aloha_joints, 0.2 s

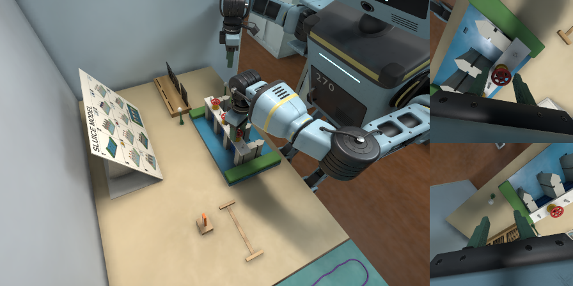R joints 116 75 -72 130 -78 104 81, 362 -334 237, 1 0 -100, 41 91 0, 48. L joints 115 6 -88 85 89 -92 13, 483 -38 154, 0 0 -100, 91 42 0, 48. Torso joints 420. Base. Camera 789 382 757, -28 -54 -79, -90 44 1
[2.001, 0.106, -1.532, 1.485, 1.554, -1.609, 0.235, 0.43, 2.019, 1.309, -1.250, 2.275, -1.365, 1.812, 1.413, 0.44, 0.420, 0.000, 0.000, 0.000]

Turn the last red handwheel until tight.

[2.001, 0.105, -1.531, 1.483, 1.554, -1.612, 0.697, 0.43, 2.018, 1.309, -1.250, 2.276, -1.365, 1.812, 1.413, 0.44, 0.420, 0.000, 0.000, 0.000]
